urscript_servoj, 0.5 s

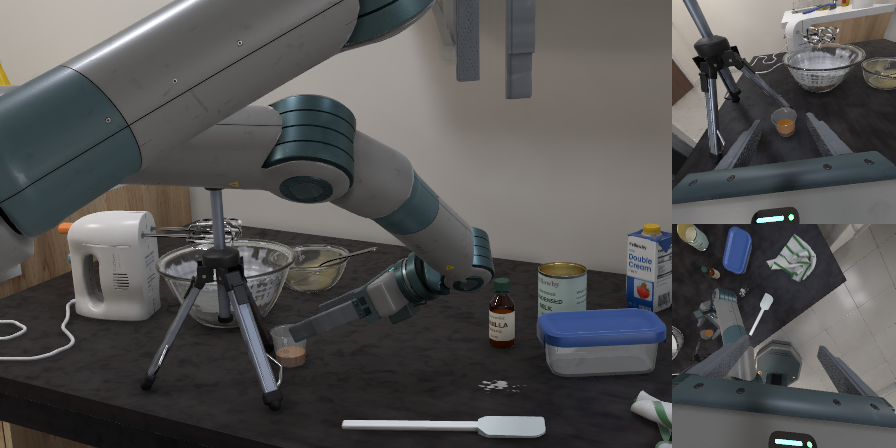R joints 115 1 -81 52 -75 111 -124, 665 26 461, 0 0 -100, 0 -100 0, 128. L joints 90 -20 132 65 8 82 128, 545 413 71, -68 57 -45, 64 77 0, 82. Torso joints 654. Camera 250 -1012 620, 22 94 -27, 97 -24 -4
servoj([1.9988, 0.0131, -1.4217, 0.9060, -1.3130, 1.9450, -2.1688]) # right
rq_move(0) # right
servoj([1.5694, -0.3433, 2.3016, 1.1352, 0.1345, 1.4338, 2.2395]) # left
rq_move(92) # left
set_torso([0.654])

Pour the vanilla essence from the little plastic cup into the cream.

servoj([1.9998, 0.0124, -1.4216, 0.9037, -1.3129, 1.9461, -2.1700]) # right
servoj([1.5233, -0.3233, 2.3144, 1.2147, 0.1378, 1.3061, 2.2559]) # left
